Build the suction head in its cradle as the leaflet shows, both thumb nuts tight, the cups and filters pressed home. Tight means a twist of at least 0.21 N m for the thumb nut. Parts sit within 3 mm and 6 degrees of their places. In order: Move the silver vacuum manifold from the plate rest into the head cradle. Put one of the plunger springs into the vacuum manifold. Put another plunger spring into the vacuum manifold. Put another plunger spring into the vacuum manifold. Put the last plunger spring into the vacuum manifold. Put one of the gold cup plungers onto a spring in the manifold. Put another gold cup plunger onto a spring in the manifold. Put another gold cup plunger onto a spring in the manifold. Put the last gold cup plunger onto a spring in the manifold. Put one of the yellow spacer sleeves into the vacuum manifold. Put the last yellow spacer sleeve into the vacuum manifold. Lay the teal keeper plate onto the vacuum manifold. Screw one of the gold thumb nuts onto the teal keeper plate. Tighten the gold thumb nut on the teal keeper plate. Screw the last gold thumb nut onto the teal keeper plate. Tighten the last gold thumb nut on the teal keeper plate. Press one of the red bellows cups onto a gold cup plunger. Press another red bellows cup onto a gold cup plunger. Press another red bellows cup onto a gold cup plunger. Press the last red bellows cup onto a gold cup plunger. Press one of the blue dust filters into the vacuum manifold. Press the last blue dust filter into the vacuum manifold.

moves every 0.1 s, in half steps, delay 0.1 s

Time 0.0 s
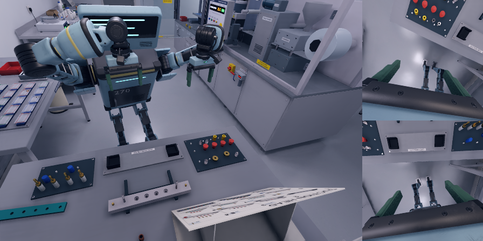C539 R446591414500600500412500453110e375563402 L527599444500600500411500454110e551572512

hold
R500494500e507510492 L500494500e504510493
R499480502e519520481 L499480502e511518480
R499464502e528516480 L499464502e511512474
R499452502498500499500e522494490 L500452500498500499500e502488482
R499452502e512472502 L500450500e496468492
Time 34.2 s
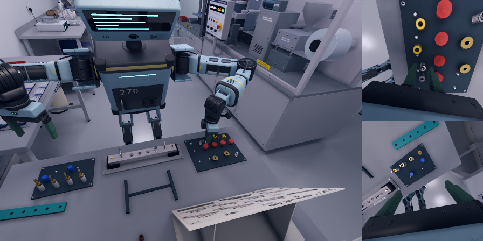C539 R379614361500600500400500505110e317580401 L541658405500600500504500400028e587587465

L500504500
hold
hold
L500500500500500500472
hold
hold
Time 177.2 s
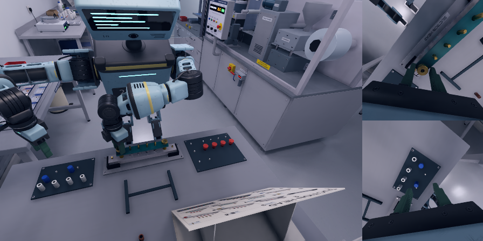C539 R380630355500600500412500547052e318582399 L442643372500600500579500439035e512579402

L500500500500396500500
L500500500500394500500
L500502500500394500500
L500498500500396498500
L500498500500396500500
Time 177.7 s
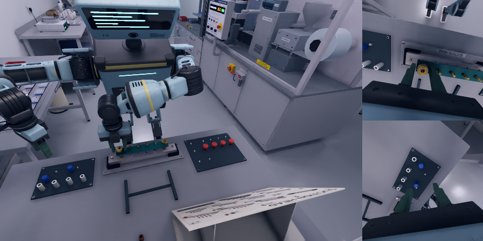C539 R380630355500600500412500547052e318582399 L442643372500600499594500534035e511575403

L500500500500394500500
L500500500500394500500
L500500500500394500500
L500500500500402500500
L500500500502440500500
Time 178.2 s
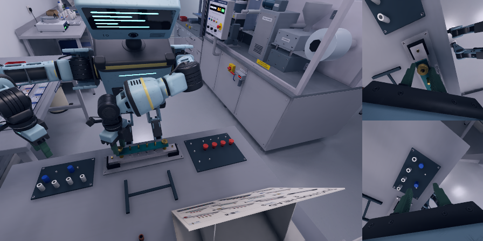C539 R380629355500600500412500547052e318582399 L442643372500600500521500598035e510571403

hold
L500500500500498500500
hold
hold
L500500500500518500465
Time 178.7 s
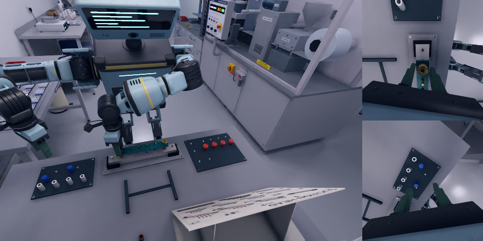C539 R380629355500600500412500547052e318582399 L442643372500600500495500600035e510570403

L500500500500540500500
L500500500500568500500
L500500500500592500500
L500500500500602500500
L500500498500604500500
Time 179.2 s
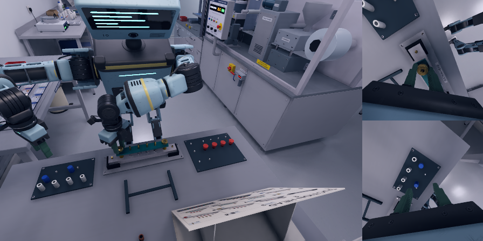C539 R380629355500600500412500547052e318582399 L442643372500600500551500586026e510573403

L500500498500604500500
L500500500500606502500
L500500500500604502500
L500500500500604500500e500506498
L500500500500604500500
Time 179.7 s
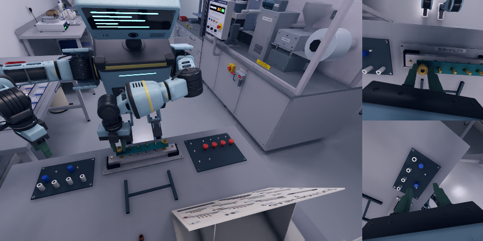C539 R380629355500600500412500547052e318582399 L442643372500600500600500504026e512577402

L500500500500604502500
L500500500500606502500
L500500500500606500500
L500500500500604500500
L500500500500604500500
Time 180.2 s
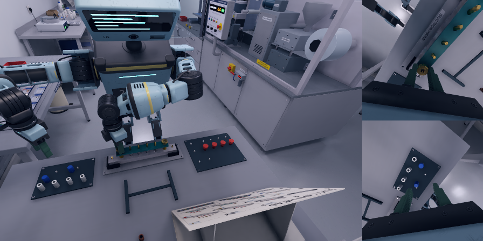C539 R380629355500600500412500547052e318583399 L442643372500600499557499418026e512579402

L500500500500606500500
L500500500500604502500e504502501
L500500500500604500500
L500500500500604500500
L500500502500606500500
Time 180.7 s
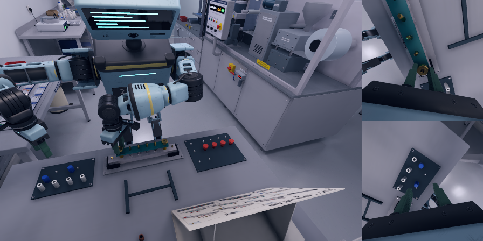C539 R380630355500600500412500547052e318582399 L442643371500600499462499407026e513581402

L500502502500606500500
L500502502500606500500
L500502502500604500500
L500502502500604500500
L500502502500606500500
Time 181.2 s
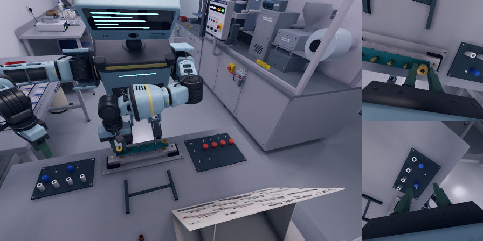C539 R380630355500600500412500547052e318582399 L442643371500600500402499482026e513584402

L500502502500604500500
L500502502500604500500
L500502502500606500500
L500502502500598500500
L500502502500560500500
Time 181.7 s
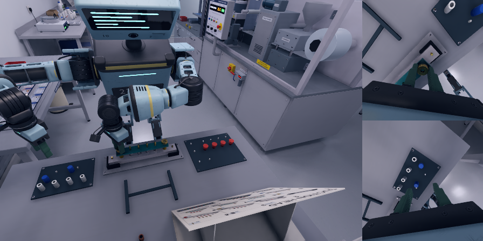C539 R380630355500600500412500547052e318582399 L442643372500600500431500572026e513585401

L500502502500520500500
hold
hold
L500502502500482500510
L500502502500460500509
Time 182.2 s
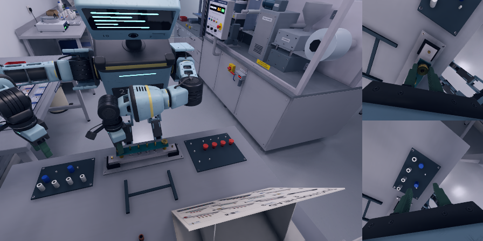C539 R380630355500600500412500547052e318582399 L442643372500600500443500582026e513586401

L500500500500432500500
L500500498500408500500e502488500
L500500500502396500500
L500500500502394500500
L500498500500396500500
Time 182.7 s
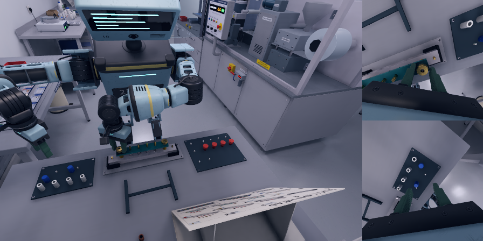C539 R380629355500600500412500547052e318583399 L442643372499600500402499520035e513584401

L500500500500396500500
L500500500500394500500
L500500500500394500500
L500500500500396500500
L500500500500396500500
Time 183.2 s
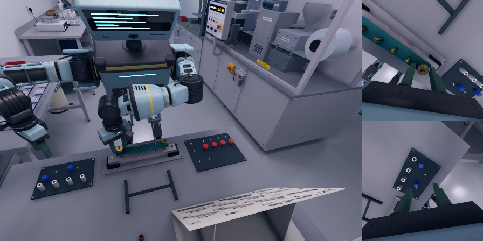C539 R380629355500600500412500547052e318583399 L442643372499600500431499428035e513583401

L500500500500396500500
L500500500500396500500
L500500500500396500500e498484501
L500500500500396500500
L500500500500396500500
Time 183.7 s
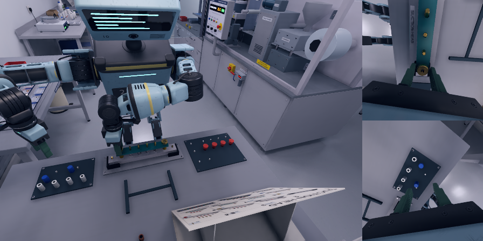C539 R380629355500600500412500547052e318583399 L442643372500600499523499403035e513581402

L500500500500396500500
L500500500500394500500
L500500500500394500500
L500500500500396500500
L500498500500396500500
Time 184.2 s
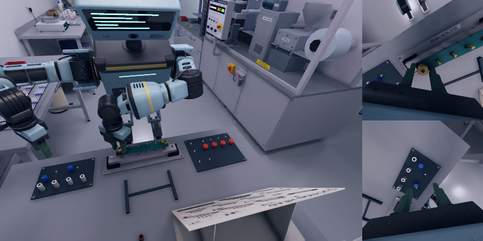C539 R380630355500600500412500547052e318582399 L442643372500600499594500467035e512578402

L500500500500396500500
L500500500500396500500e497482503
L500500500500394500500
L500500500500394500500
L500500500502396500500
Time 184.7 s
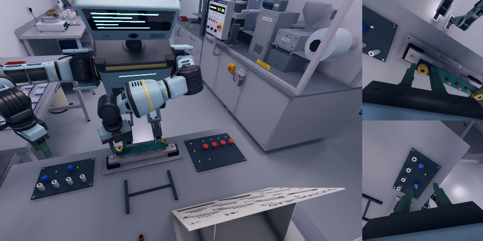C539 R380629355500600500412500547052e318582399 L442643372501600499579500562035e511574403

L500500500500396500500
L500500500500396500500
L500498500500402500500
L500500500500440500500
L500500500500480500500
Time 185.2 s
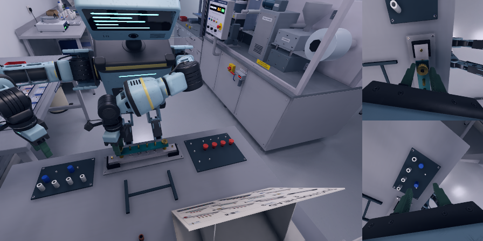C539 R380629355500600500412500547052e318582399 L442643372500600500498500600035e510571403

hold
hold
L500500500500518500465
L500500500500540500500
L500500500500568500500
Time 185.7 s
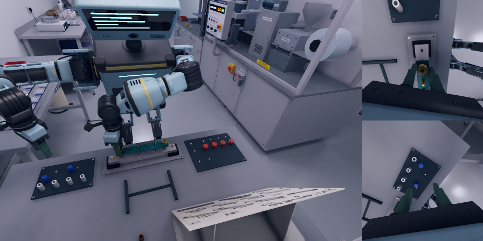C539 R380629355500600500412500547052e318582399 L442643372500600500504500600027e510571403

L500500500500592500500
L500500500500604500500
L500500500500606500500
L500500500500606500500
L500500500500604500500
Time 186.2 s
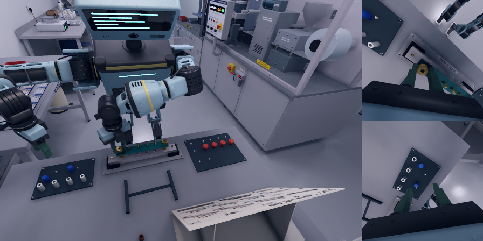C539 R380629355500600500412500547052e318582399 L442643372500600500581500559027e511575402

L500500498500604500500e500508498
L500502498500604500500
L500502500500604500500
L500502500500606500500
L500502500500604500500
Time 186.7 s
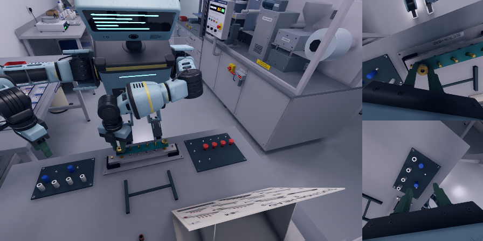C539 R380629355500600500412500547052e318583399 L442643372500600500594500465027e512578402

L500502500500604500500
L500502500500604502500
L500502500500606502500e502506499
L500502500500606500500
L498502500500606500500
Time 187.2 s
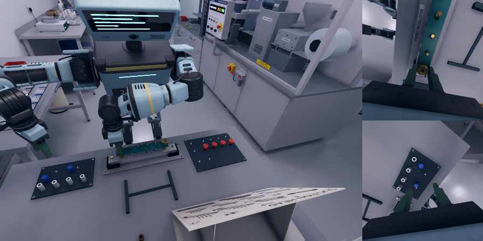C539 R380630355500600500412500547052e318583399 L442643372500600499520499402027e513581402

L498502500500604500500
L500502500500604500500
L500502500500606500500
L500502500500606500500
L500502500500606500500
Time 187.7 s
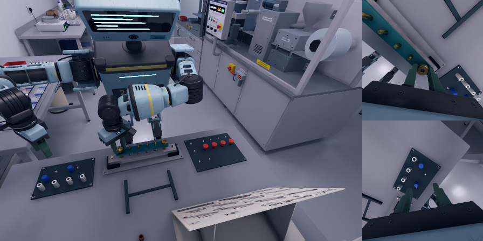C539 R380629355500600500412500547052e318583399 L442643372500600500429500430027e513583401

L500502500500606500500e498502500
L500502502500604500500
L500502502500604500500
L500502502500606500500
L500502500500606500500
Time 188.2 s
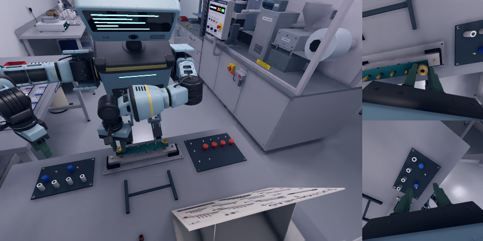C539 R380630355500600500412500547052e318583399 L442643372500600500402500522027e513585401

L500502500500604500500
L500502500500596500500
L500502500500562500500
hold
hold
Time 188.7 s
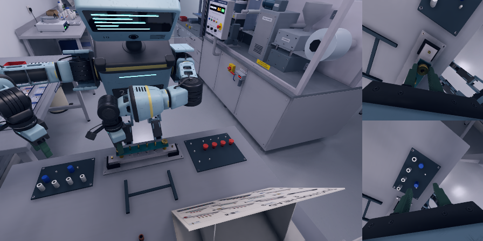C539 R380629355500600500412500547052e318583399 L442643372500600500446500584027e513586401

hold
L500502500502482500510
L500502500502460500508
L500502500500430500500
L500500500500406500500e501486502
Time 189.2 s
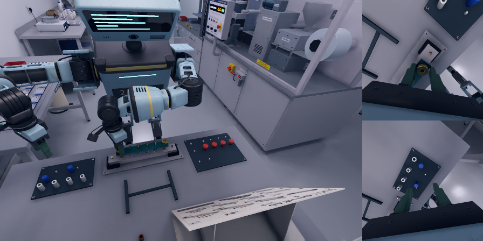C539 R380630355500600500412500547052e318583399 L442643372500600501429500571035e513586401

L500498500500398500500
L500498500500396500500
L502502500500394500500
L500500498500396500500
L500500500500396500500
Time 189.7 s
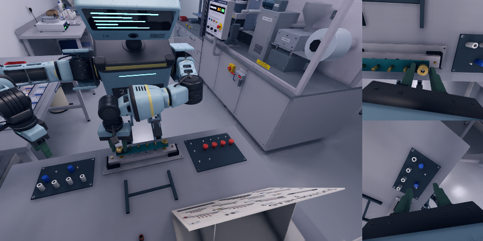C539 R380630355500600500412500547052e318582399 L442643372500600500402500481035e513584401

L500500502500396500500
L500500500500394500500
L500500500500394500500
L500500500500396500500
L500500500500396500500
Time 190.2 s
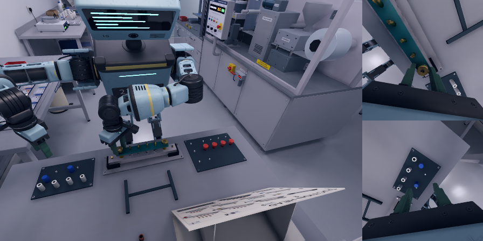C539 R380629355500600500412500547052e318582399 L442643372500600499464499407035e513583402

L500500500500396500500e500484502
L500500500500396500500
L498498500500396500500
L500500500500396500500
L500500500500396500500
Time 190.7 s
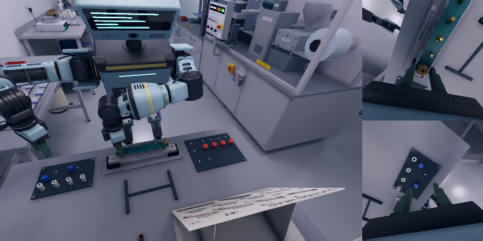C539 R380629355500600500412500547052e318582399 L442643372500600499558500419035e513580402

L500500500500394500500
L500500500500394500500
L500500500500396500500
L500500500500396500500
L500500500500396500500
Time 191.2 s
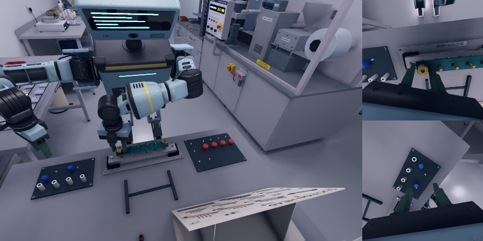C539 R380629355500600500412500547052e318582399 L442643372500600499600500505035e512578402

L500498500500394500500e497480503
L500498500500394500500
L500500500500396500500
L500500500502396500500
L500500500502396500500
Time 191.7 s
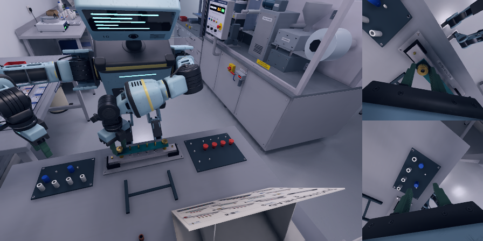C539 R380629355500600500412500547052e318583399 L442643372500600499550500587035e511574403

L500500500500402500500
L500500500500438500500
hold
hold
hold
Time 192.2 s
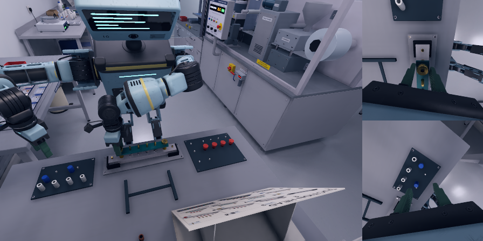C539 R380629355500600500412500547052e318583399 L442643372500600500494500600035e510571403

L500500500500518500465
L500500500500540500500
L500500500500568500500
L500500500500592500500
L500500500500602500500
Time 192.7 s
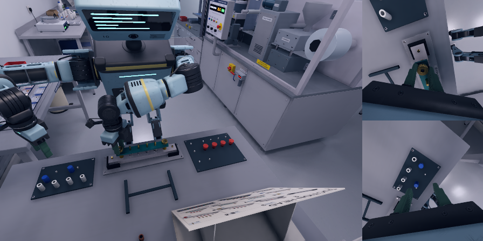C539 R380630355500600500412500547052e318583399 L442643372500600500533500594027e511573403

L500500500500604500500
L500500500500604500500
L500500500500604500500
L500500500500606500500
L500502500500606500500e500508498
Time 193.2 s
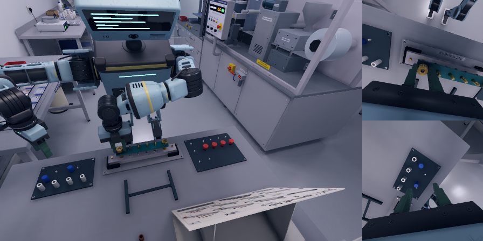C539 R380629355500600500412500547052e318583399 L442643372500600500597500524027e512577402

L500502500500606500500
L500502500500604502500
L500502500500604502500
L500502500500606500500
L500502500500604500500
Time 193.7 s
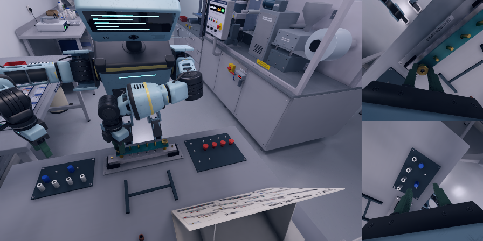C539 R380629355500600500412500547052e318583399 L442643372500600499572499431027e513580402

L500502500500604500500e502504500
L500502500500606500500
L500502500500606500500
L500502500500604500500
L500502500500604500500
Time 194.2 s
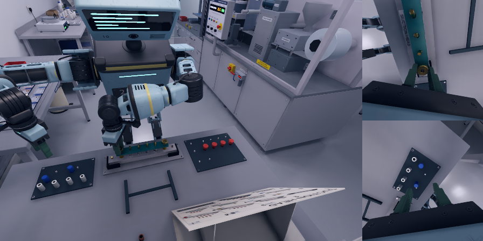C539 R380630355500600500412500547052e318583399 L442643372500600499481499402027e513582402

L500502500500606500500
L500502500500606500500
L500502500500606500500
L500502500500604500500
L500502500500604500500
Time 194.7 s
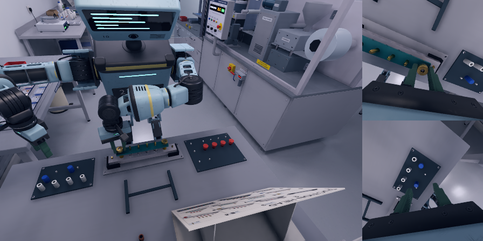C539 R380629355500600500412500547052e318583399 L442643372500600500407500463027e513584401

L500502500500604500500
L500502500500604500500
L500502500500606500500
L500502500500606500500
L500502500500598500500e498500500
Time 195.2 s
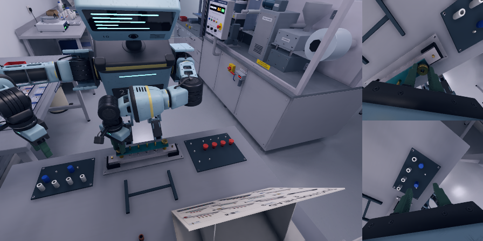C539 R380629355500600500412500547052e318583399 L442643372500600500419500558027e513586401

L500502500500560500500
L500502500500520500500
hold
hold
L500502500500482500510
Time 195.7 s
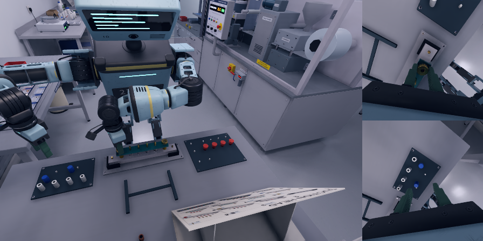C539 R380629355500600500412500547052e318583399 L442644372500600500446500584027e513586401

L500502500500460500508
L500502500500430500500
L500500500500406500500
L500498500500398500500
L500498500500396500500
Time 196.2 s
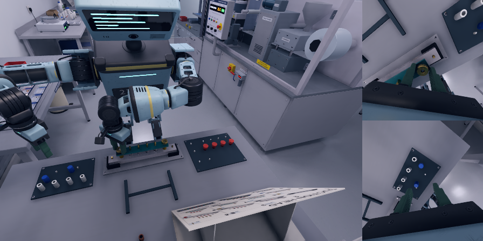C539 R380629355500600500412500547052e318583399 L442644372500600500408500539035e513586401

L500500500500394500500e500492500
L500500500500394500500
L500500500500396500500
L500500500500396500500
L500500500500394500500
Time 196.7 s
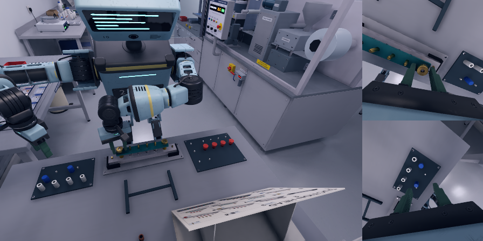C539 R380629355500600500412500547052e318583399 L442644372500600500417500444035e513584401

L500500500500396502500e500490500
L500500500500396502500
L500500500500396500500
L500500500500396500500
L500500500500396500500
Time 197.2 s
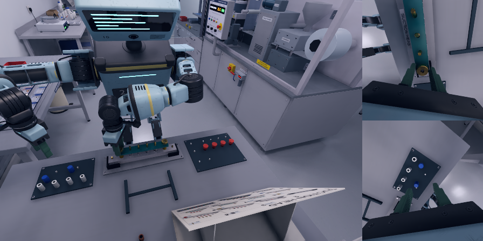C539 R380629355500600500412500547052e318583399 L442644372500600499502499400035e513582402

L500500500500394500500
L500500500500396500500
L500500500500396500500e494488500
L500500500500394500500
L500500500500396500500
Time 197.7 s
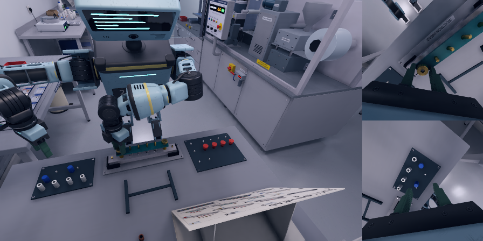C539 R380629355500600500412500547052e318583399 L442644372500600499586499449035e513580402

L500500500502396500500
L500498500500396500500
L500500500500394500500e497480503
L500500500500396500500
L500500500500396500500
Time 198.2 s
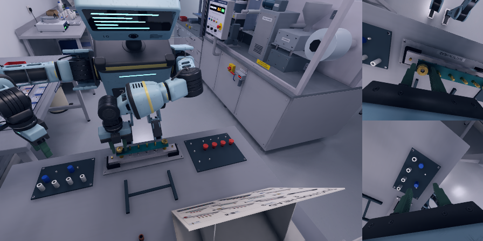C539 R380629355500600500412500547052e318582399 L442644372500600500590500544035e512577402

L500500500500396500500
L500498500500396500500
L500500500500396500500
L500500500502402500500
L500500500502440500500
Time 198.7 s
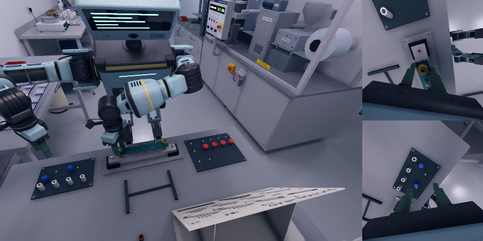C539 R380630355500600500412500547052e318582399 L442644372500600500512500599035e511573403

L500500500500480500500
hold
hold
L500500500500518500465
L500500500500540500500
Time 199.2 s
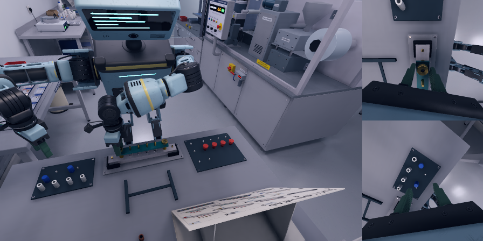C539 R380629355500600500412500547052e318582399 L442644372500600500496500600035e510572403

L500502500500570500500
L500502500500596500500
L500502500500606500500
L500502500500608500500
L500502500500608500500
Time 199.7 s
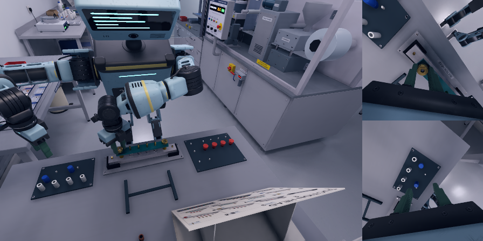C539 R380629355500600500412500547052e318582399 L442644372500600500568500573027e511575402

L500502500500608500500
L500502500500608500500
L500502500500608500500
L500502500500608500500
L500502500500608500500
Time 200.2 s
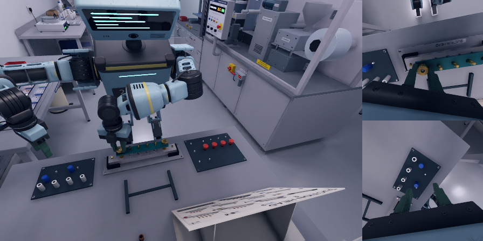C539 R380629355500600500412500547052e318582399 L442644372500600500598499479027e512579402

L500502500500608502500
L500502500500608502500e502504499
L500502500500610500500
L500502500500608500500
L500502500500608500500
